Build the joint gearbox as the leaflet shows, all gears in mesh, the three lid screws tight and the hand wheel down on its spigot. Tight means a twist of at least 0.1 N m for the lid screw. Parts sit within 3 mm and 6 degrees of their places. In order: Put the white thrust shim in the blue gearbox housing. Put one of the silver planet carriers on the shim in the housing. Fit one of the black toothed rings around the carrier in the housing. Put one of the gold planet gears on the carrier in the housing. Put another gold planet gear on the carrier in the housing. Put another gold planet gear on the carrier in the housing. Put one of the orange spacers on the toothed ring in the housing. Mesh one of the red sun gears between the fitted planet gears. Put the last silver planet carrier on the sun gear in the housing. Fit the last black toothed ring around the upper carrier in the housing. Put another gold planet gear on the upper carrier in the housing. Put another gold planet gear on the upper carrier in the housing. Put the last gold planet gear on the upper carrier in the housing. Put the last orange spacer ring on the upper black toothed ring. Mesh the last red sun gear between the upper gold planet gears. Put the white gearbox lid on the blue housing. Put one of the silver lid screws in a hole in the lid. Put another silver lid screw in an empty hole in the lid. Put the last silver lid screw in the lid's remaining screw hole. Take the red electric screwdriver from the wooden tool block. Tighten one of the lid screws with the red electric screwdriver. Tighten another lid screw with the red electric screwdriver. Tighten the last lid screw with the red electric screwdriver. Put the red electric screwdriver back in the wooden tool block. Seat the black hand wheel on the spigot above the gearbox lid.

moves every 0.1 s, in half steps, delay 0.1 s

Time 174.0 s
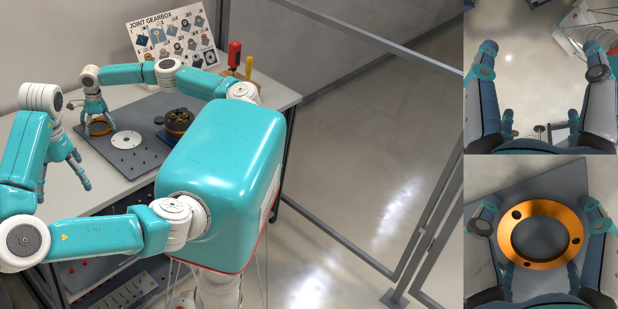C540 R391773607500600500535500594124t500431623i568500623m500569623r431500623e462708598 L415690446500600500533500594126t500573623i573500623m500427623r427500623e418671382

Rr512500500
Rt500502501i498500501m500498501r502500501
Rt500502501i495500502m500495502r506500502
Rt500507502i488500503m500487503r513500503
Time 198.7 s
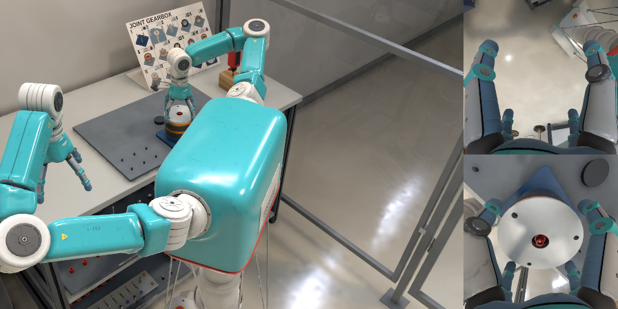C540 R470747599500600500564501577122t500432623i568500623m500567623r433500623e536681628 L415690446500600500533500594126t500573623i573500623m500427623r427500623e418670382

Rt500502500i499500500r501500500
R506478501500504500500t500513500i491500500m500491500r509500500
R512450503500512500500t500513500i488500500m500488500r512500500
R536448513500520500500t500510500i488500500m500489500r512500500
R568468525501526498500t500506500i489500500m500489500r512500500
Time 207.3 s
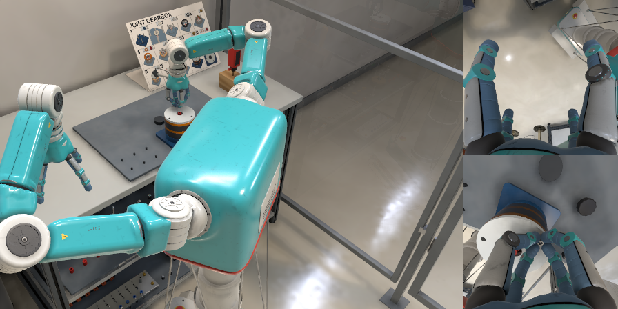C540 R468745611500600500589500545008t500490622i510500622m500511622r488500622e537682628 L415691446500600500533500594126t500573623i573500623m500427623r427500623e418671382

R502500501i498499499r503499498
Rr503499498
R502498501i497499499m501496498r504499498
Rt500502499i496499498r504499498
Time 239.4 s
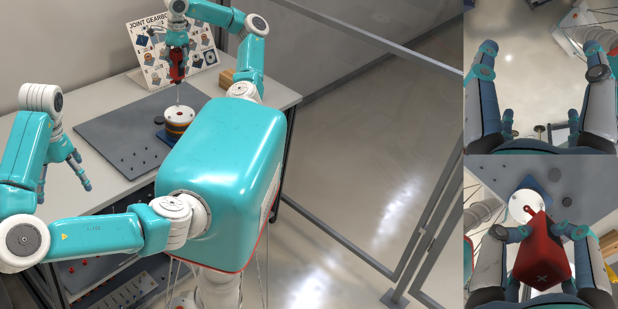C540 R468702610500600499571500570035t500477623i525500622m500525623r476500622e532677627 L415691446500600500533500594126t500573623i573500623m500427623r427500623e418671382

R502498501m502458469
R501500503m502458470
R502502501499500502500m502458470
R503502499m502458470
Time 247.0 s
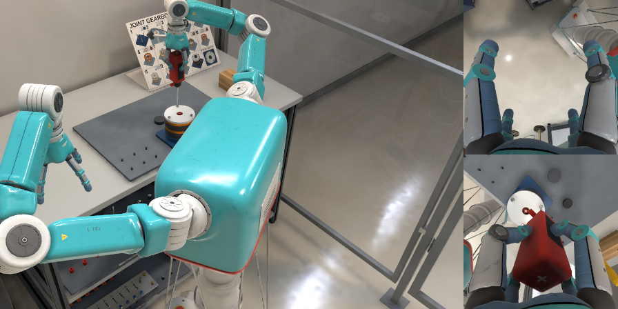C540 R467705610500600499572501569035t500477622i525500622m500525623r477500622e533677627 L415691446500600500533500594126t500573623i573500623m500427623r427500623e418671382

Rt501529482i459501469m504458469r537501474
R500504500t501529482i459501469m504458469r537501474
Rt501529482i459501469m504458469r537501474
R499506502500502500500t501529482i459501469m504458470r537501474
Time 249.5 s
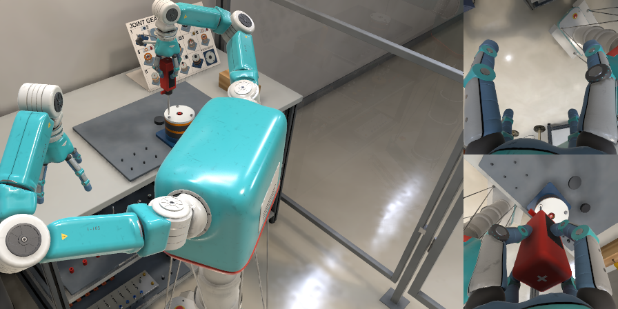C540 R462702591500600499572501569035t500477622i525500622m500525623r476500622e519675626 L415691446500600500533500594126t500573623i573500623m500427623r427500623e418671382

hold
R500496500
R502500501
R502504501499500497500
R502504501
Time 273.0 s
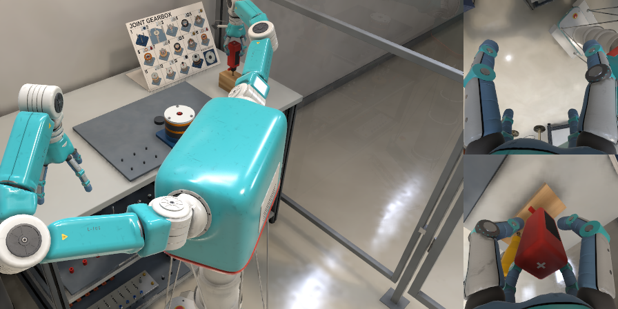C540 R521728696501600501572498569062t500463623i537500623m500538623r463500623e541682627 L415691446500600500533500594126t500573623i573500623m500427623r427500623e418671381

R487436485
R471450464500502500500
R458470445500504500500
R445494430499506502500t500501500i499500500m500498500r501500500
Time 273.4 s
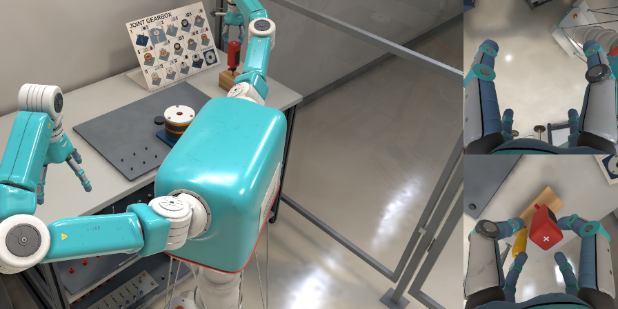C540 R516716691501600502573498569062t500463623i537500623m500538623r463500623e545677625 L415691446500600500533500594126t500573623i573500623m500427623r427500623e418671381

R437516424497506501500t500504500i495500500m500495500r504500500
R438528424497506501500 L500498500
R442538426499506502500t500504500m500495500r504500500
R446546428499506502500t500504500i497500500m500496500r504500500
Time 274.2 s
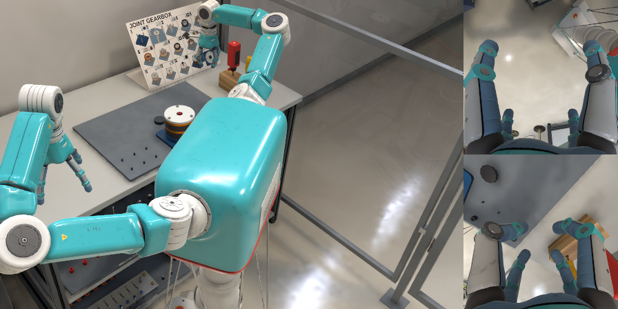C540 R490732659501600501579499562047t500469623i530500623m500529622r469500623e551672621 L415691446500600500533500594126t500573623i573500623m500427623r427500623e418671381

R445546430500504500500
R448548433500506500500
R449554438497506501500
R456556444499506502500i501500500
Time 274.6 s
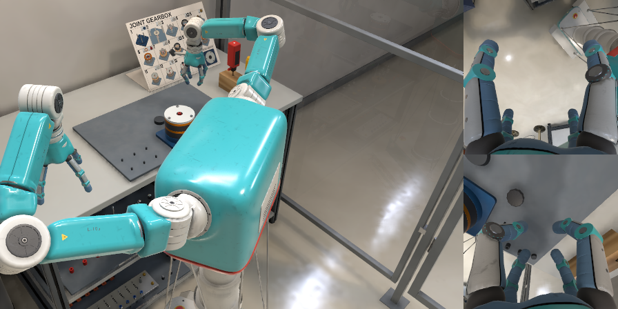C540 R478743644501600500581499559048t500469623i530500623m500530623r469500623e546678625 L415691446500600500533500594126t500573623i573500623m500427623r427500623e418671381

R468560456499506502500
R480564473
R492560485500502500500
R499550493500502500500
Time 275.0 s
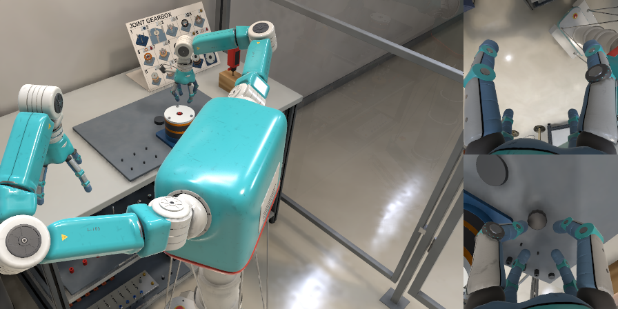C540 R472758636500600500583500556049t500469623i531500623m500531623r469500623e541685628 L415691446500600500533500594126t500573623i573500623m500427623r427500623e418671381

R502528496
R503508499
hold
hold
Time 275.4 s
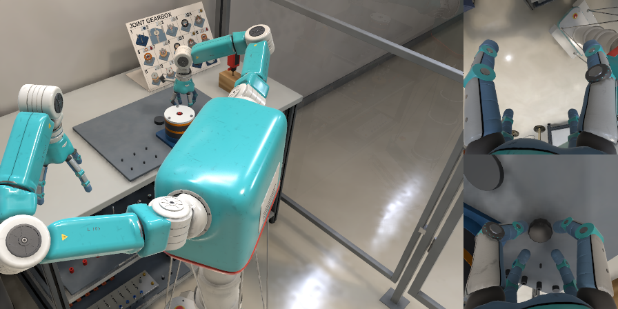C540 R472763635500600500583500555049t500469623i531500623m500531623r469500623e540687628 L415691446500600500533500594126t500573623i573500623m500427623r427500623e418671381

R497508501e493498501
R493518501
R493518501
R500514500
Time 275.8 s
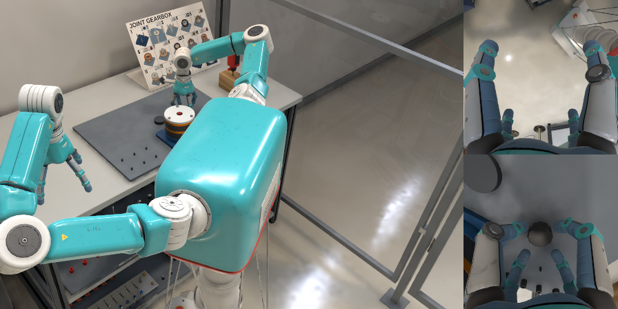C540 R471766635500600500583500555049t500469623i531500623m500531623r469500623e538688629 L415691446500600500533500594126t500573623i573500623m500427623r427500623e418671381

R502506501
hold
hold
Rt500505500i496500500m500496500r505500500
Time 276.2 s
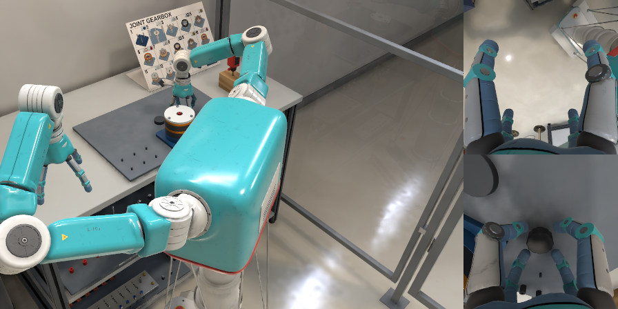C540 R470768635500600500583500555049t500469623i531500623m500531623r469500623e538688629 L415691446500600500533500594126t500573623i573500623m500427623r427500623e418671381

Rt500512500i489500500m500489500r511500500
Rt500504499i494500499m500494499r506500499
Rt500503500i498500500m500498500r503500500
Rt500501500i499500500m500499500r502500500
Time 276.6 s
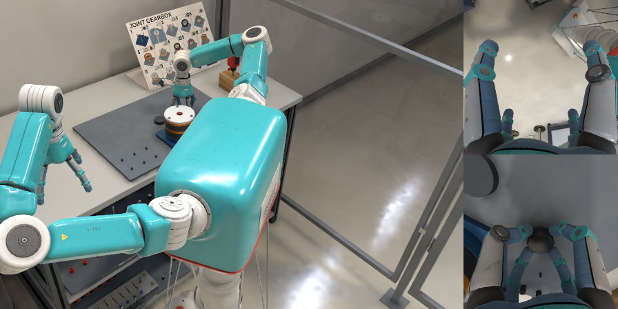C540 R471768635500600500583500555035t500476623i524500623m500524623r476500623e538688629 L415691446500600500533500594126t500573623i573500623m500427623r427500623e418671381

Rt500506499i493500498m500493498r508500498
Rt500510496i487500495m500487495r514500494
Rr512500495
R502490501
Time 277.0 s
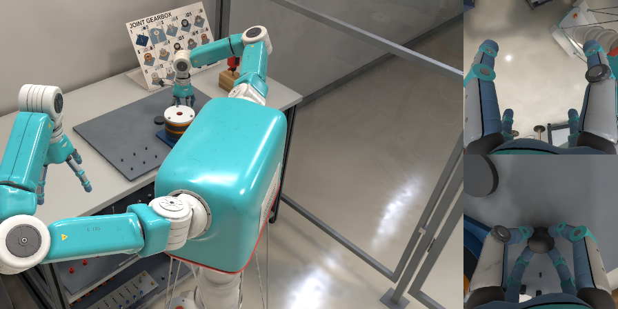C540 R471768635500600500583500555030t500479623i522500622m500522622r479500623e538688629 L415691446500600500533500594126t500573623i573500623m500427623r427500623e418671381

R502464501t500507497
R502436501
R502420501t500508497m500489496r511500495
R502414501i488500495m500488495r512500495
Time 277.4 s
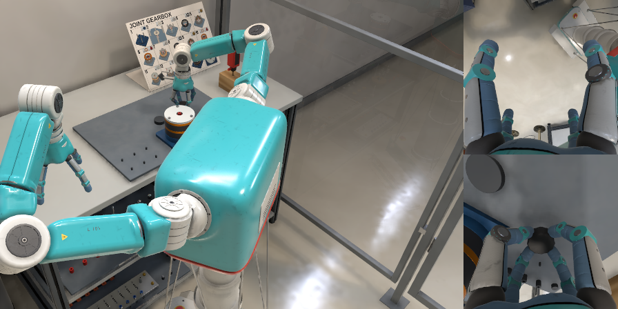C540 R471757636500600500583500555030t500479623i522500622m500522622r478500623e540684628 L415691446500600500533500594126t500573623i573500623m500427623r427500623e418671381

R498412499
R497414496500502500500
R499416488500504500500m500487495r513500495
R501422474500506500500t500509496i487500495
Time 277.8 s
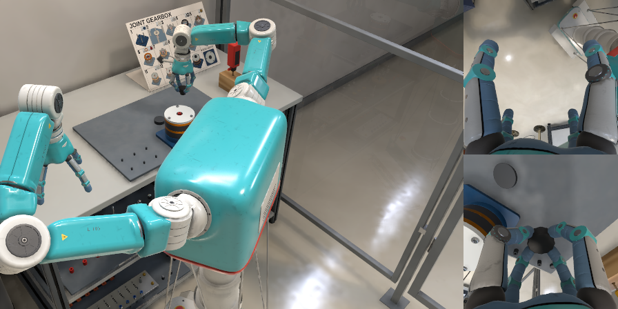C540 R470738635500600500584500554030t500479623i522500622m500522622r479500623e542679626 L415691446500600500533500594126t500573623i573500623m500427623r427500623e418671381

R501448443500506500500r513500494
R498478411500508500500r514500494
R498494397500510500500t500510496i486500494m500486494
R499498395498508499500
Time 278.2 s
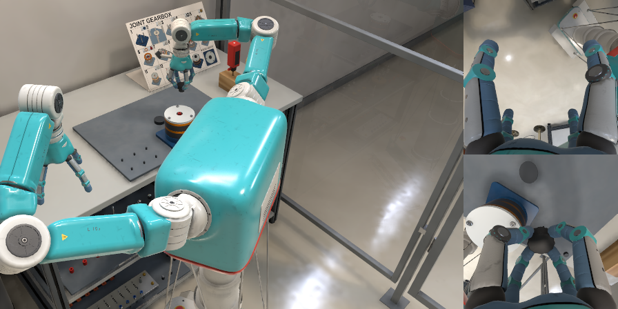C540 R470732617500600500587500549030t500479623i522500622m500522622r479500623e542678626 L415691446500600500533500594126t500573623i573500623m500427623r427500623e418671381

R501502403498508499500
R502508417500508500500i485500494m500485494
R502518445500506500500r515500493
R503524475497504501500
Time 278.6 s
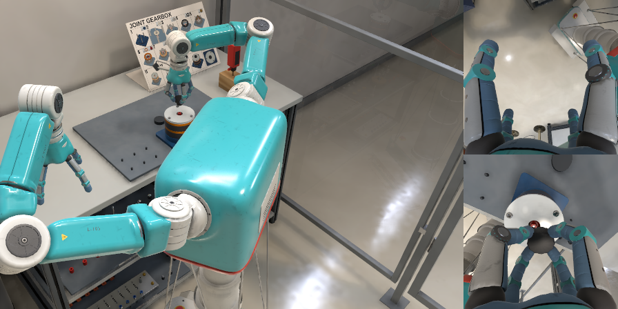C540 R470735600500600501590500544030t500479623i522500622m500522622r479500623e537680627 L415691446500600500533500594126t500573623i573500623m500427623r427500623e418671381

R503520493497504501500
R503510499
R500506500
R499504502
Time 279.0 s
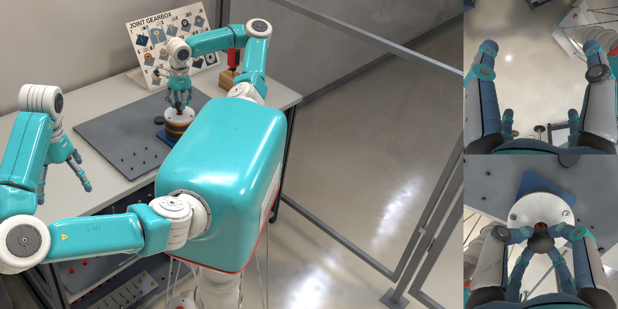C540 R470738599500600499591500542030t500479623i522500622m500522622r479500623e537681628 L415691446500600500533500594126t500573623i573500623m500427623r427500623e418671381

R499502502
hold
hold
hold
R503498499
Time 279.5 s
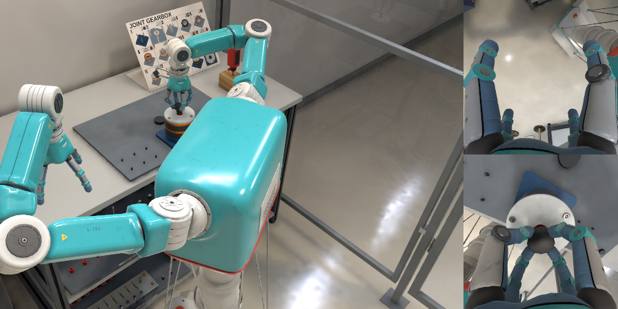C540 R470739599500600499591500542030t500479623i522500622m500522622r479500623e537681628 L415691446500600500533500594126t500573623i573500623m500427623r427500623e418671381

R504500497500502500500
R504504495500504500500
R504506497
R500508500
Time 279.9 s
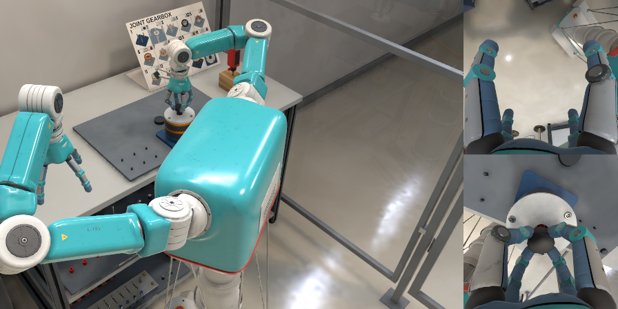C540 R470741599500600499591500541030t500479623i522500622m500522622r479500623e537682628 L415691446500600500533500594126t500573623i573500623m500427623r427500623e418671381

R500508500
R501506498
R501504498
R501502498
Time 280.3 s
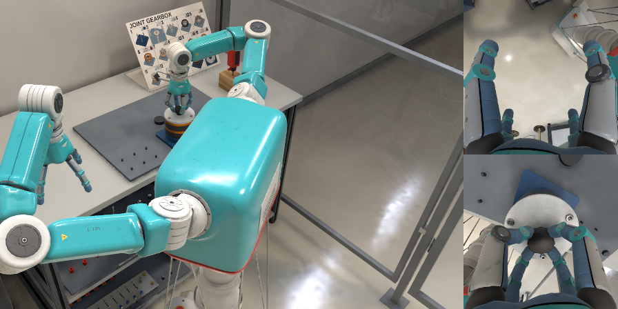C540 R470743599500600500591500541030t500479623i522500622m500522622r479500623e536682628 L415691446500600500533500594126t500573623i573500623m500427623r427500623e418671381

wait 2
Rt500505498i492500497m500492497r508500497
Rt500499500i499500500m500499500r501500500
Rt500498500i501500500m500501500r499500500
Rt500497500i503500500m500503500r497500500
Rt500497500i504500500m500504500r496500500
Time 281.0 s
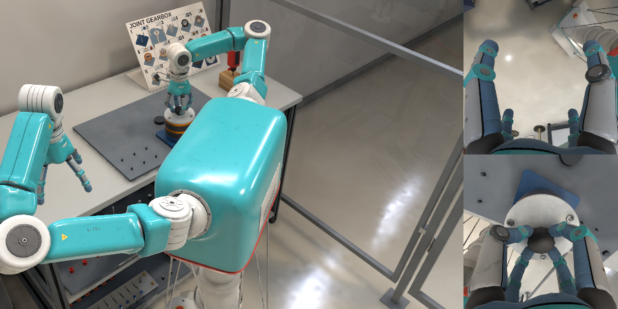C540 R470743599500600499591500541034t500476623i524500623m500524623r477500623e536683628 L415691446500600500533500594126t500573623i573500623m500427623r427500623e418671381

Rt500495500i506500500m500506500r494500500
hold
Rt500497500
Rt500498500r498500500
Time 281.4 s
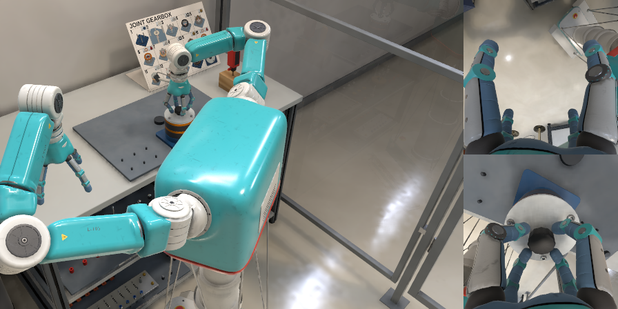C540 R470743599500600499591500541044t500471623i529500623m500529623r471500623e536683628 L415691446500600500533500594126t500573623i573500623m500427623r427500623e418671381

hold
R502484501
R502458501
R506442507
R516438518
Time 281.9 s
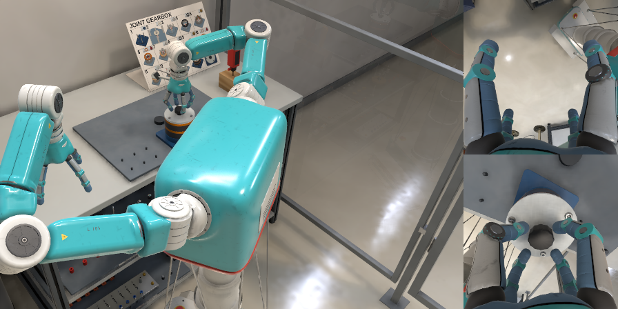C540 R470738599500600499591501541046t500470623i530500623m500530623r471500623e538680627 L415691446500600500533500594126t500573623i573500623m500427623r427500623e418671381

R530442534
R542446547
R543456549
R534466540
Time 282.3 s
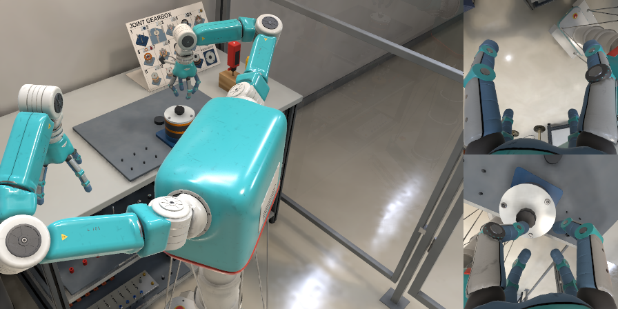C540 R477726607500600499591501541046t500470623i530500623m500530623r471500623e550672621 L415691446500600500533500594126t500573623i573500623m500427623r427500623e418671381

R523478526
hold
R504496502
hold
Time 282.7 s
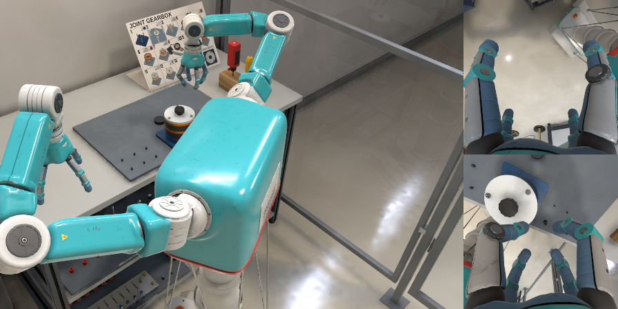C540 R481722612500600499591501541046t500470623i530500623m500530623r471500623e554670619 L415691446500600500533500594126t500573623i573500623m500427623r427500623e418671381

hold
hold
hold
hold
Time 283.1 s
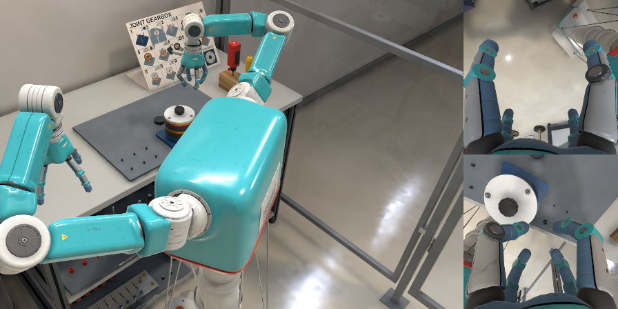C540 R481722612500600499591500541046t500470623i530500623m500530623r471500623e554670619 L415691446500600500533500594126t500573623i573500623m500427623r427500623e418671381

hold
hold
hold
hold
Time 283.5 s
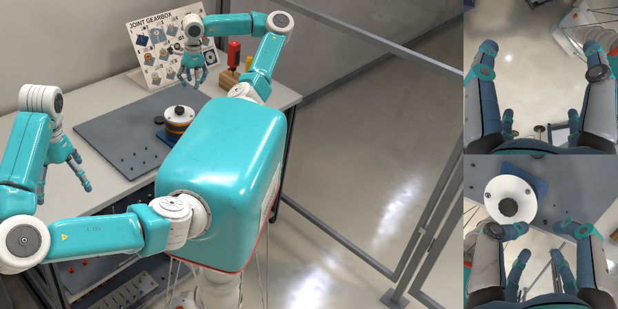C540 R481722612500600499591500541046t500470623i530500623m500530623r471500623e554670619 L415691446500600500533500594126t500573623i573500623m500427623r427500623e418671381

done
